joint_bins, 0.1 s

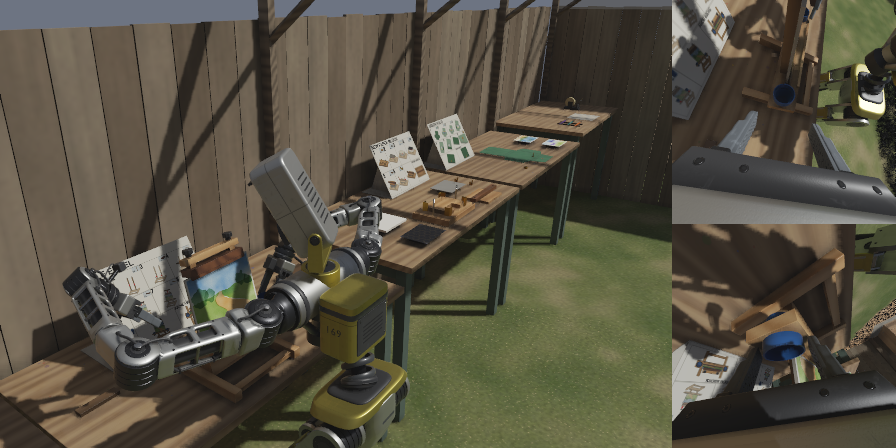R joints 106 63 -108 131 109 -49 -9, 339 -103 158, 4 59 -81, -94 30 17, 65. L joints 113 80 -98 95 -43 98 -62, 364 321 268, -14 -64 -75, -98 0 18, 72. Torso joints 311. Base. Camera -760 1025 1036, 55 -75 -38, -81 -59 0

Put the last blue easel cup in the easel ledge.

128 128 128 128 128 128 128 167 128 128 128 128 128 128 128 167 128 128 128 128
